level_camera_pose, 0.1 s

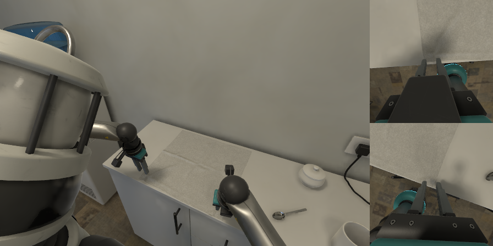R 106 615 353, 2 94 34, 97 6 -23, 25. L -201 616 533, 5 99 14, 88 2 -47, 25. Camera 676, -2 58 81, 100 4 0
R527654338502594534597506477025 L450654383505599514588502453025

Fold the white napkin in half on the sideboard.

R525655341505598519591503459025 L450654383506599514588502453025
